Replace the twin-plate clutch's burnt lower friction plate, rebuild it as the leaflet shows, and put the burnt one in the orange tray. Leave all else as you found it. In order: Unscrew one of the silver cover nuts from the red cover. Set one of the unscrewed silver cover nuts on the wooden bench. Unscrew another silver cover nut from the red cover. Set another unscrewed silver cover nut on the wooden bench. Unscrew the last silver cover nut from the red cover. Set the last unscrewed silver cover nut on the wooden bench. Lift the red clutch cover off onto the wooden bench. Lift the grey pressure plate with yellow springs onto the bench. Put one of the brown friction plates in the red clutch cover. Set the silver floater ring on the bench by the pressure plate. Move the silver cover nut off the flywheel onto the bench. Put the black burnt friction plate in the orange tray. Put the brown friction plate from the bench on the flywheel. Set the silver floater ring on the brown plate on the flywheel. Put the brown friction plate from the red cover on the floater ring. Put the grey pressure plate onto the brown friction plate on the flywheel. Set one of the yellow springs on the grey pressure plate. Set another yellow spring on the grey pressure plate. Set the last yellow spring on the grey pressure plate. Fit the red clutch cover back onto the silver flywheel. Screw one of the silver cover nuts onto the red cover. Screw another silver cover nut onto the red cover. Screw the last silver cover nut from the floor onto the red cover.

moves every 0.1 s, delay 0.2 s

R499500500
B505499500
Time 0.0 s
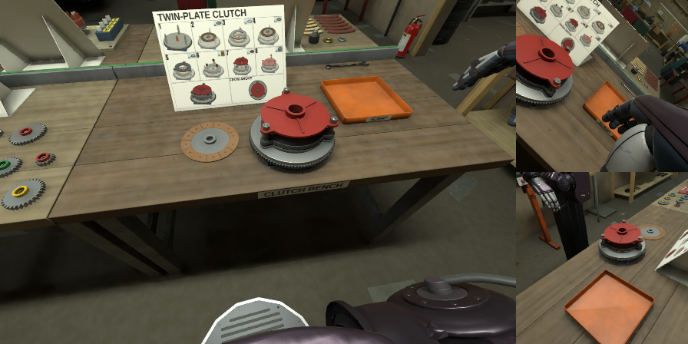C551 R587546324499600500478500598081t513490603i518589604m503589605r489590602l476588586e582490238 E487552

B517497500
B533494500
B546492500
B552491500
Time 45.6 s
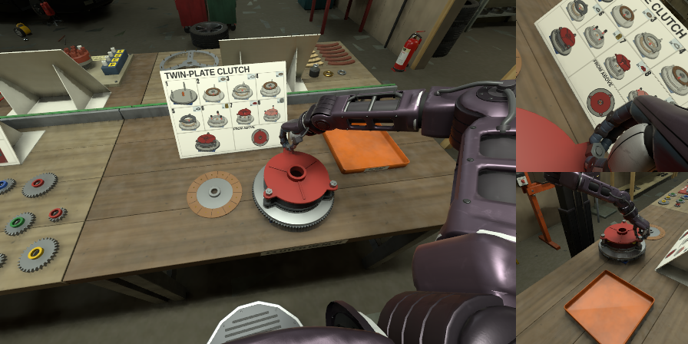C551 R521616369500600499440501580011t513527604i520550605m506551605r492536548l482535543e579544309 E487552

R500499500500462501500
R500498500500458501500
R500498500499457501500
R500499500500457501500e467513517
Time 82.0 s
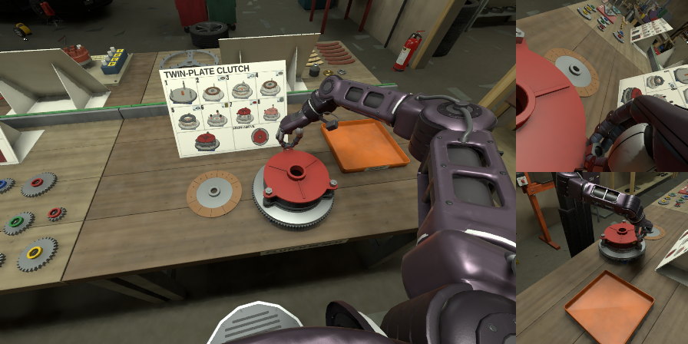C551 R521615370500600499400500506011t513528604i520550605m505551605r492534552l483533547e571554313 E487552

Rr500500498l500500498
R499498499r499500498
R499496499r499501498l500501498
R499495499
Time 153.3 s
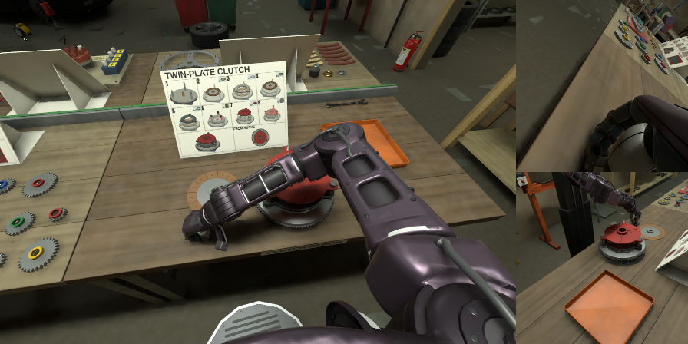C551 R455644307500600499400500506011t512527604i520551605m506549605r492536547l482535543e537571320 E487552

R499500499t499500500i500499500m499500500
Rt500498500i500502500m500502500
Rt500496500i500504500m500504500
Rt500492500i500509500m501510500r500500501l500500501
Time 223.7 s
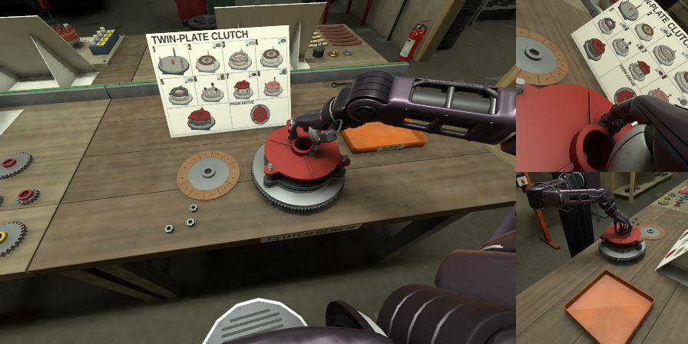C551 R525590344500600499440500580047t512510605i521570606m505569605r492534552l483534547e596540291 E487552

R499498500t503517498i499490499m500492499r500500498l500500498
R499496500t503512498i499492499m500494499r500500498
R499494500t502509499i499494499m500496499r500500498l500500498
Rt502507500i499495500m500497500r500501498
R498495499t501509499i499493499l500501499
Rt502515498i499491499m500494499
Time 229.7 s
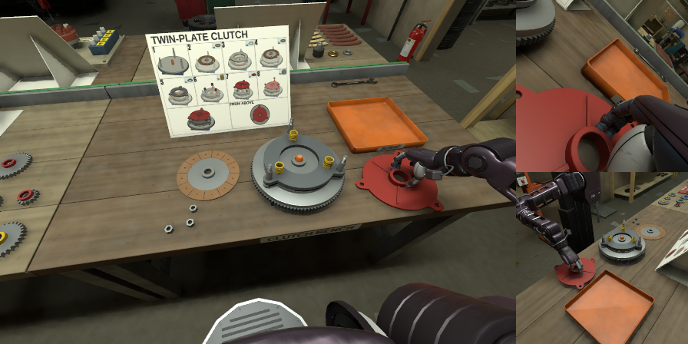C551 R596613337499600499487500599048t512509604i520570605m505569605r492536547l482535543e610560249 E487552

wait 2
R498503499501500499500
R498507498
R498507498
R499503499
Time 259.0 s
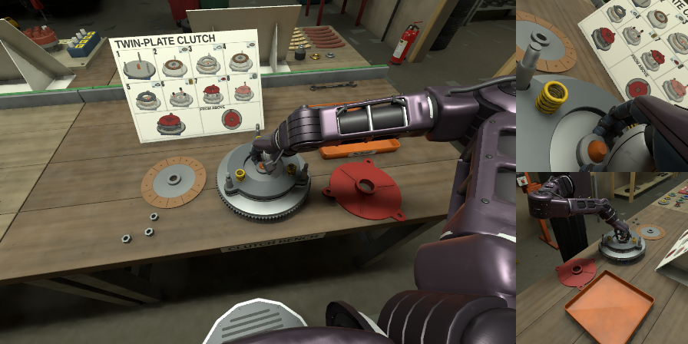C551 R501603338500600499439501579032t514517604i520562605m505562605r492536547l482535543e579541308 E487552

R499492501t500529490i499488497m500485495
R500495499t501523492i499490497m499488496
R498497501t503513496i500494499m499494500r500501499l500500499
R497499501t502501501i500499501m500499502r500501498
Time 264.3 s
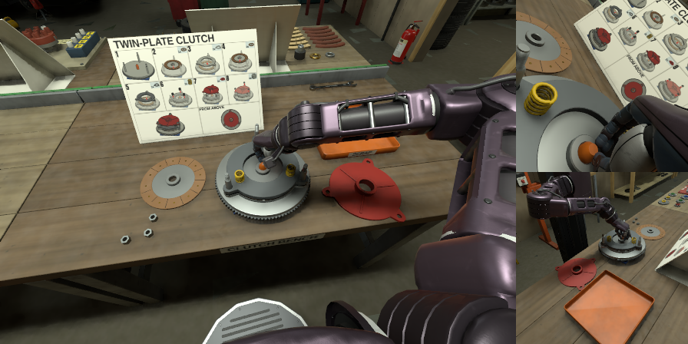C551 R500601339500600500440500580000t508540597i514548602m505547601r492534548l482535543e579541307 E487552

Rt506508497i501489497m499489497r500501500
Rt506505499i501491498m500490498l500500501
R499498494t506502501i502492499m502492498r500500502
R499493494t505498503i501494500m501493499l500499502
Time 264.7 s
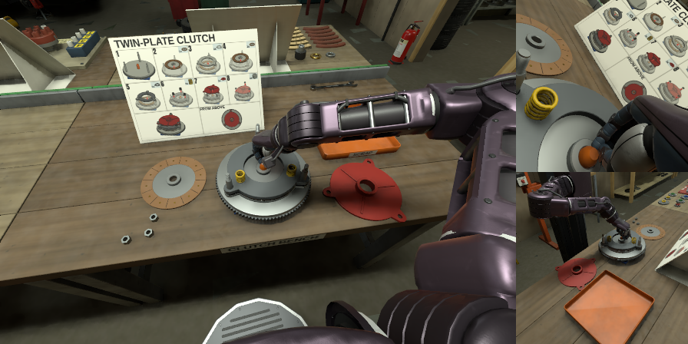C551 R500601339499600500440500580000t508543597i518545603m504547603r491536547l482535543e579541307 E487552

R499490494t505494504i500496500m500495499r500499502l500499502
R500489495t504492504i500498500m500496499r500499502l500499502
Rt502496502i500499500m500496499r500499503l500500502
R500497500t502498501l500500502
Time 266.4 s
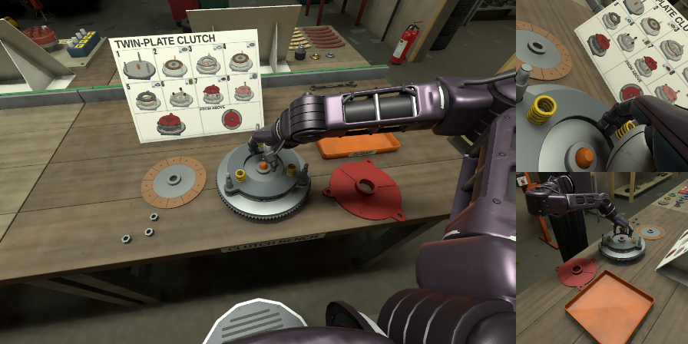C551 R500597338500600499439500579060t512503604i520576605m506576605r492534556l482533550e580539307 E487552

R498508500
R498515500
R498515499
R499509499
R499505498
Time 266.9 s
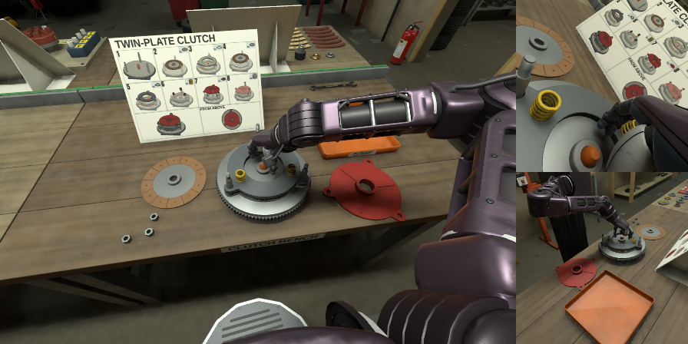C551 R500601339500600499439501579060t512503604i520576605m506576605r492534556l482533550e579541308 E487552

R500504498
hold
R499501499
hold
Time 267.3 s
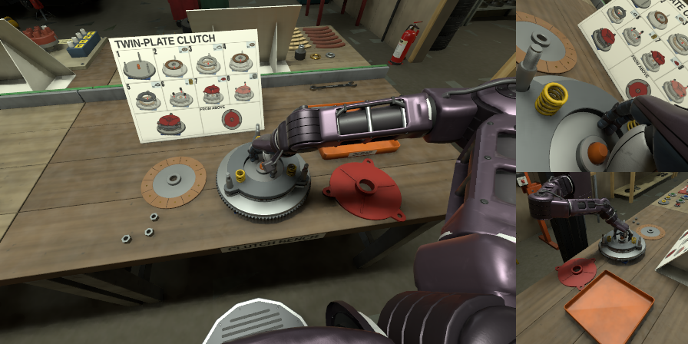C551 R500603338499600499439500579061t512503604i520576605m506576605r492534556l482533550e579543308 E487552

Rm500499500
hold
Rt498487499i498501501m501513500
Rt497479496i499518496m501519498
Rt497477492i500519495m501519497
Rt498479491i501519494m501520496
Rt498478489i501518492m501520495
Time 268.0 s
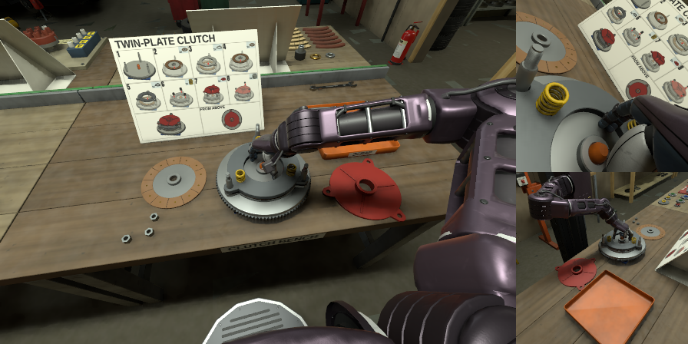C551 R500603338499600500439500579075t511494604i518581605m506582606r492534556l482533550e579543308 E487552

Rt498477489i501518492
Rt497476488i501518492m501520495
Rt494475487m500520495
R498500502t492475486i500518492
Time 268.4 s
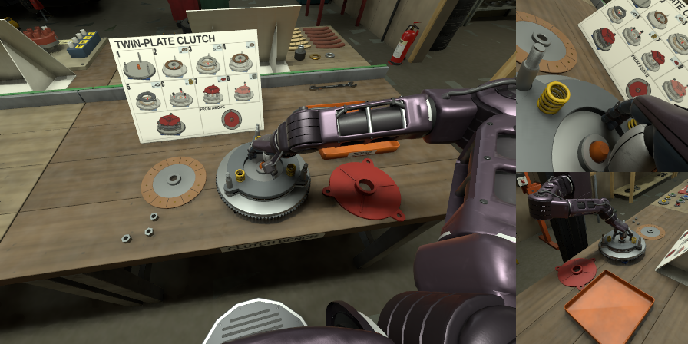C551 R500603338500600499439500580078t510496605i519587603m506585605r492534556l482533550e579543309 E487552

hold
hold
R499498503
R499496503
Re498493500
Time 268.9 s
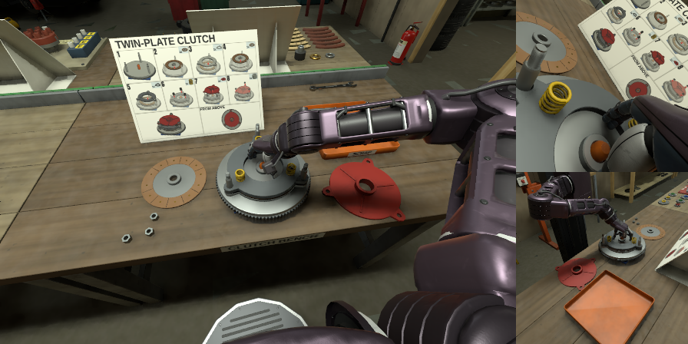C551 R500603338499600500440500580078t508497605i518588604m506586605r492534556l482533550e579543309 E487552

hold
R498496503
hold
hold
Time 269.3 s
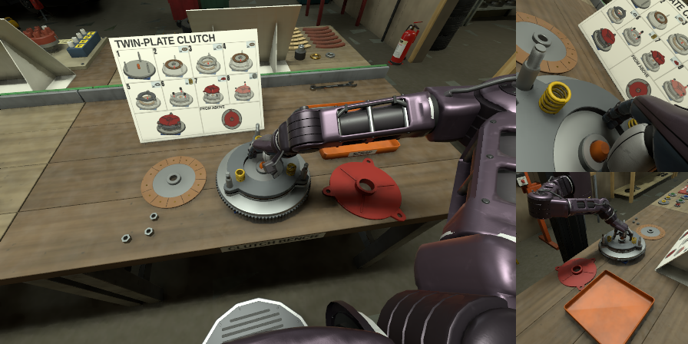C551 R500603338499600499439500579078t508497605i518588604m506587606r492534556l482533550e579541308 E487552

R498495503
R498494503
hold
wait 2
R499494502
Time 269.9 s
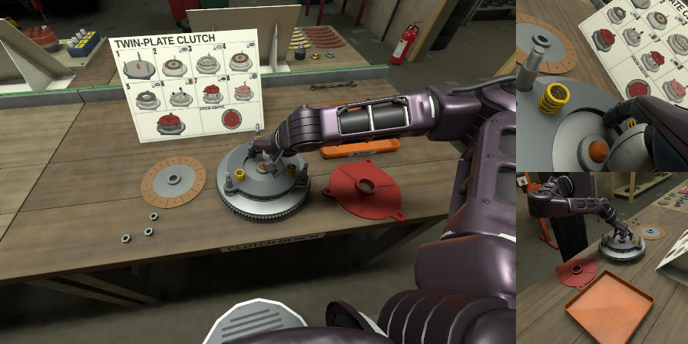C551 R500602338499600499439500579078t507497605i517588603m507588606r492534556l482533550e579541308 E487552

R499493502
hold
hold
hold
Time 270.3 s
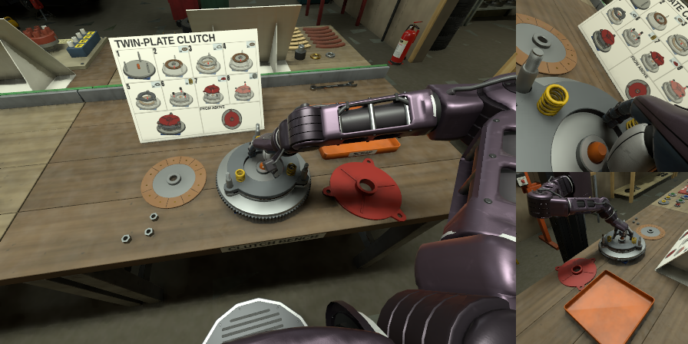C551 R500602338499600499439501579079t507497605i517589603m507588605r492534556l482533550e580541308 E487552

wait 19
R499497502t506501500i503489502m499489500
R499499502
Rt505502500i502489502
Rt502503500
Rt500503500
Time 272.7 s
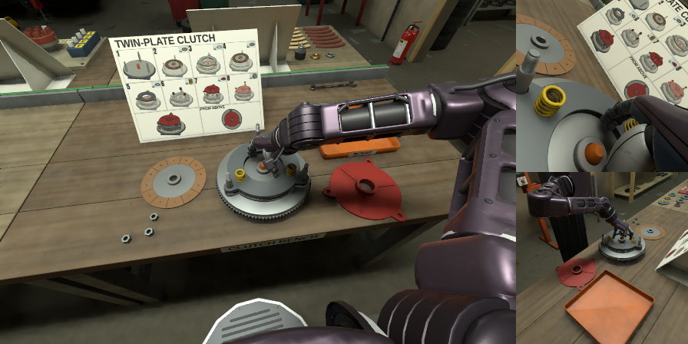C551 R500601338499600499439500579073t511497605i520582605m506581605r492534556l482533550e579540308 E487552

Rt500502500i500501500
Rt500516500i499492500m499491499r500500499l500500499
Rt500502500i500499500m500499500r500501500l501500500
Rt501512500i500493500m500494500r500500499l500500499
R499497500t500494499i500504499m500504500r500500501l500500501
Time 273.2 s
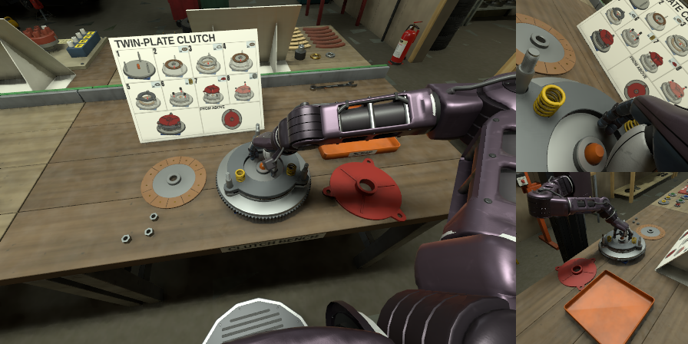C551 R500601338500600499439500579054t513507605i520573606m505573605r492534555l482533550e579541308 E487552

R499492499i500503500
R499488499
R500486499
R499487498500504500500
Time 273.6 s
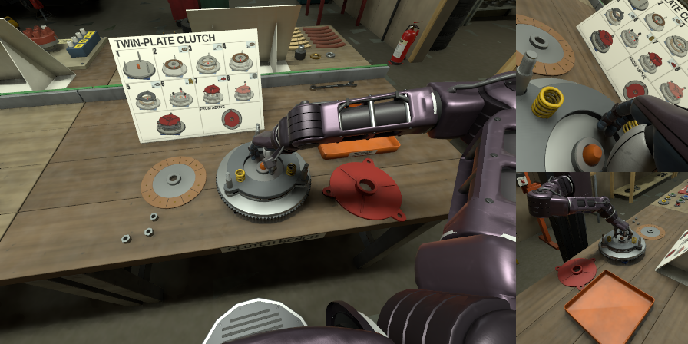C551 R500600338500600499439500579057t513506605i520575605m505575605r492534556l482533550e579540308 E487552

R498491495501511500500
R497492492502516500500
R497492491503518501500
R498492491503518501500e489491506
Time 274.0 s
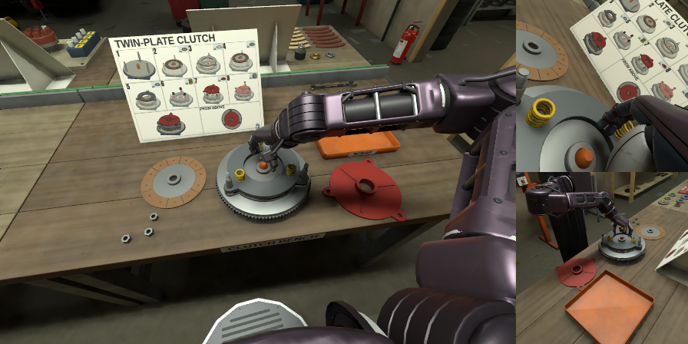C551 R500595337499600500447500585061t512503604i520576606m505576605r492534556l482533550e578538308 E487552

R498492491503518501500e485485506
R497492492502518501500e481481506
R497492492502518501500e479479506
R498493493502515500500e482482505
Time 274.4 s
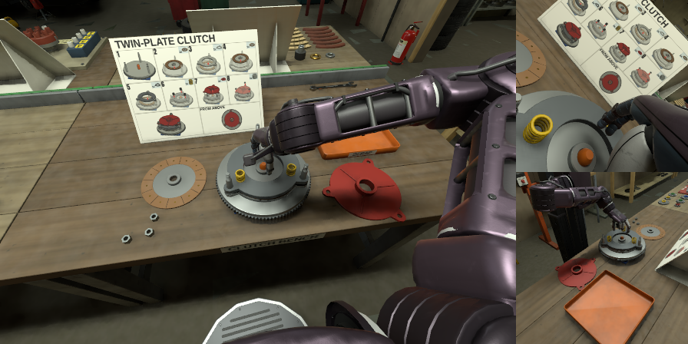C551 R500592335498600504468496595061t512503604i520576606m505576605r492534556l482533550e574534310 E487552

Re490491502
hold
hold
hold
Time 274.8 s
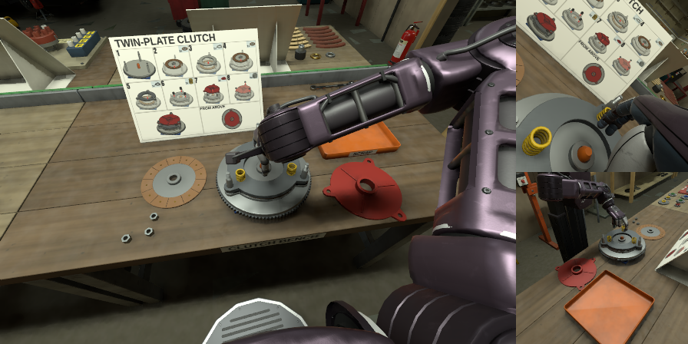C551 R499589332499600507487493599061t512503604i520576606m505576605r492534556l482533550e568527312 E487552

B499500500
B491500500
R499499499 B477500500
B467500500
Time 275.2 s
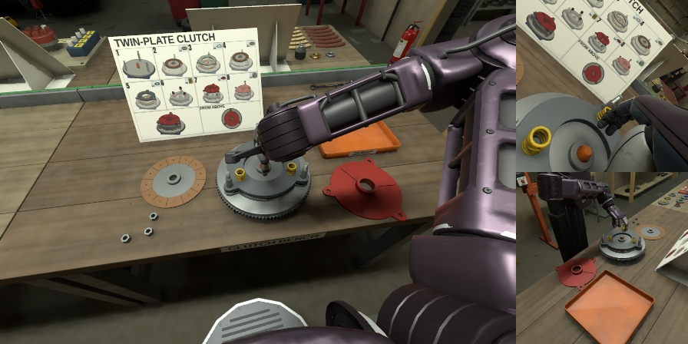C551 R499589332499600507487493599061t512503604i520576606m505576605r492534556l482533550e568527311 E487552

B468500500
B481500500
hold
hold
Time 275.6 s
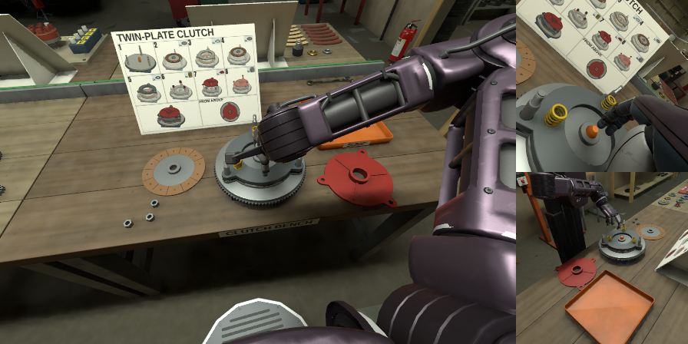C551 R499589332499600507487493599061t512502604i520576606m505576605r492534556l482533550e568527313 E487552

hold
hold
hold
hold
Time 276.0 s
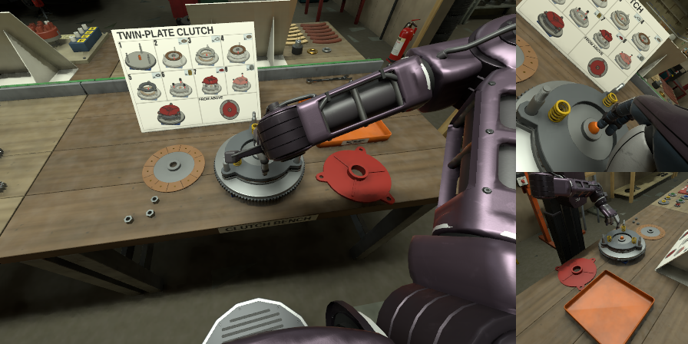C551 R499589332499600506487493599061t512502604i520576606m505576605r492534556l482533550e568527311 E487552

hold
hold
Rt500499500i500501500m500501500
Rt500496500i499505500m500503500r500499506l500499502
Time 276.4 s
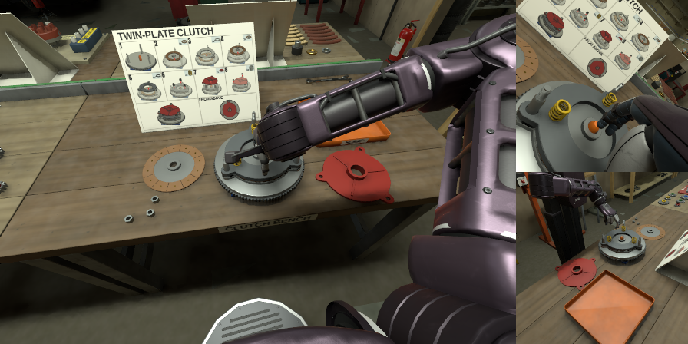C551 R499589332499600507487493599061t512502604i520576606m505576605r492534556l482533550e568527312 E487552

Rt500491500i499509499m499508500r499504527l501499516
Rt500489499i498511498m498511500r498525543l498513535
Rt500491499m498510500r497547538l494543536
Rr498551518l492552519
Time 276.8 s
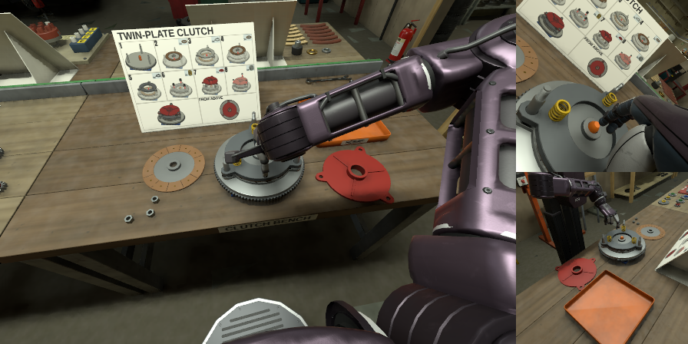C551 R499589332499600507487493599078t512494604i519585605m504584605r491538584l483532569e568527312 E487552

Ri500501500r500533503l494540500
Rr501515498l500516495
Rt500502501i500497501m500497500r501501499l501503499
R499504499t500512501i500491501m500488500r500490499l502496502e499499500
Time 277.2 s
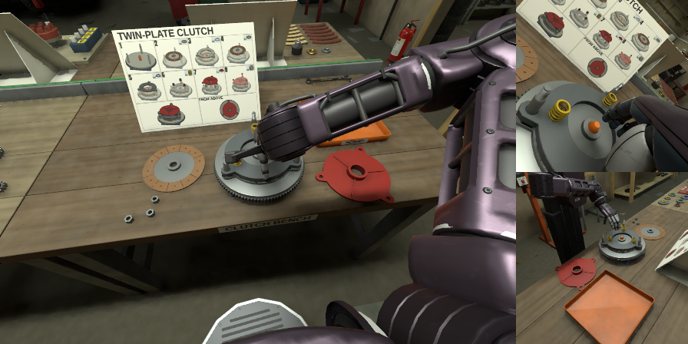C551 R499589332499600507487493599081t512489603i518589604m503590605r489588603l475584588e568527312 E487552

R499510499i500491501e496497501
R499514499i500494501m500495500r500496500e494495502
R500515500t500499501r500498500l500498501e493495502
R500516499t500508500i500487500m500488500r500488500l500489502e494499503
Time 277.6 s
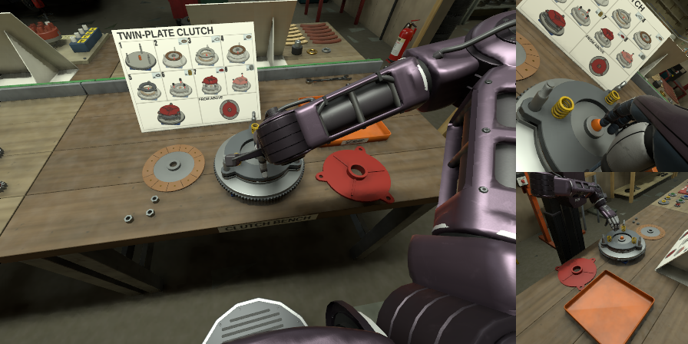C551 R499592332499600507487493599069t512499604i518580605m503579605r489579602l477581590e567527312 E487552

R500516499t500500499i500498500m500498500r500499500l500499500e496505504
R499512499r500502500
R499508499t500497499l500504499
R499506499
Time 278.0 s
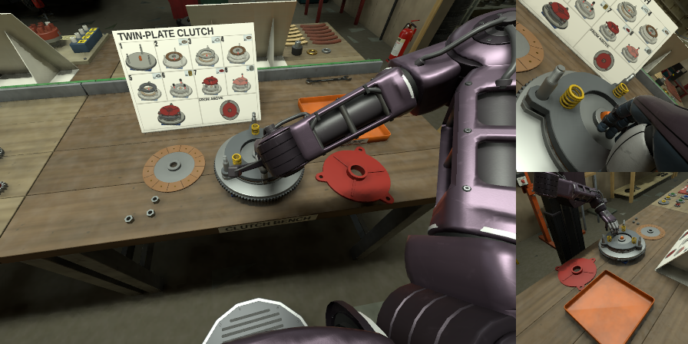C551 R499599332499600507487493599058t512503606i518574606m503574605r489575602l477575591e564527314 E487552

R499505499
R499506500
R499506500
R499504499
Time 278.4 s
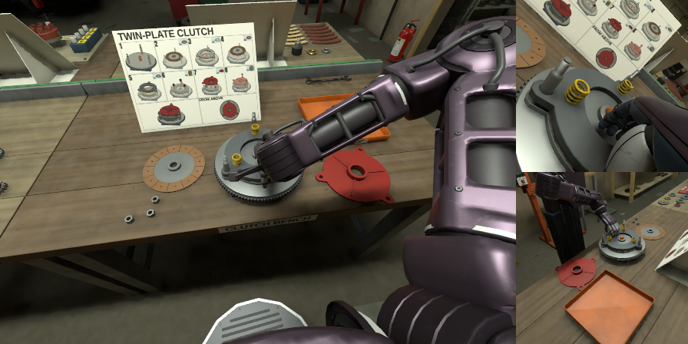C551 R499601332499600507487493599064t512501605i518577606m503577605r489578602l477577590e563529315 E487552

R499501499
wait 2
Rt500504500i500497500m500495500r500495500l500491501
hold
Ri500497500m500495500r500495500l500492501
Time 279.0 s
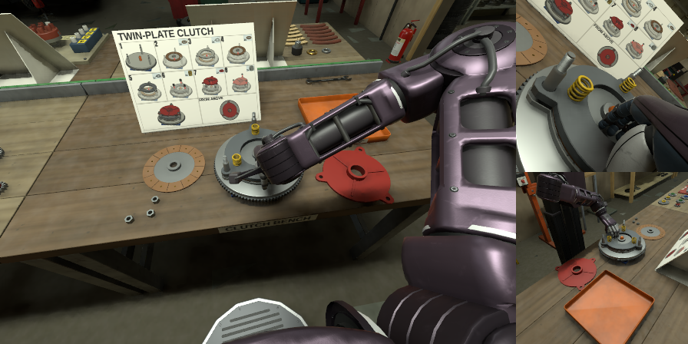C551 R499603333499600507487493599064t512501605i518577606m503577605r489578602l477577591e563530315 E487552

Rt500503500i500497500m500495500r500495500l500494500
Rt500503500i500497500m500495500r500495500l500494500
Rt500503500i500497500m500495500r500495500l500495500
Rt500503500i500497500m500495500r501500500l500494500
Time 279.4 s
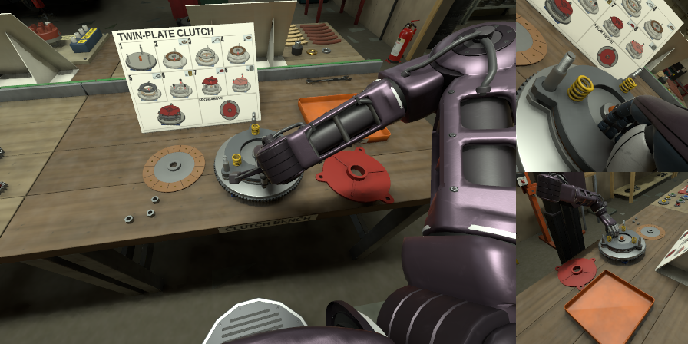C551 R499603333499600507487493599055t512505605i518574606m503571605r489572602l477567592e563530315 E487552

R499500499t500504500i500496500m500495500r500501500l500495500
Rt500504500i500496500m500495500l500495500
Rt500504500i500496500m501500500l500495500
Rt500505500i500495500m500501500l500495500
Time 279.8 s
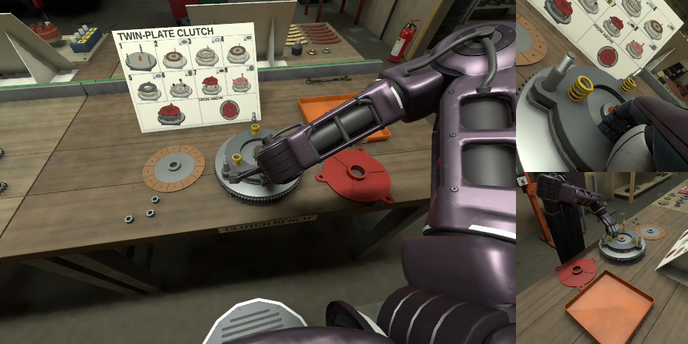C551 R499603333499600507487493599046t513509605i518570606m503566605r490570602l477559592e563530315 E487552

Rt500505500i500495500l500495500
Rt500505500i500499500l500495500
Rt500506499i500495499m500497499r500499500l500508500
Rt501516497i500490498m500494499r500498500
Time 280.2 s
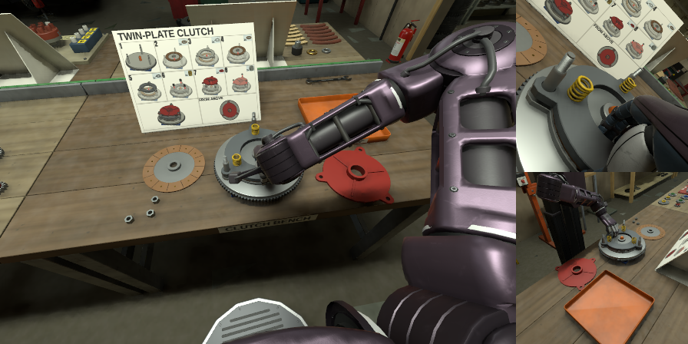C551 R499603333499600507487493599040t512514605i518566606m503566606r489570602l477553592e563530315 E487552

Rt502525493i500484497m500491498r500497500
Rt502526492r500496500
Rt502527492i500483496m500490498l500499500
hold
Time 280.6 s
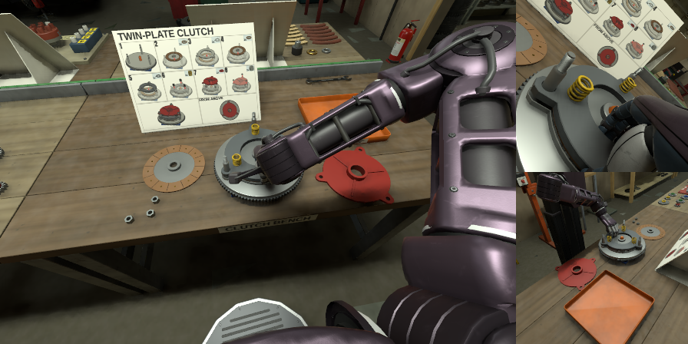C551 R499603333499600507487493599037t513515605i518565605m503565605r489570602l477560592e563530315 E487552

Rr500496499
hold
hold
R499499499
R499498499
R499497499
hold
R499497499
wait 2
R499496499
R499495499
hold
R499494499
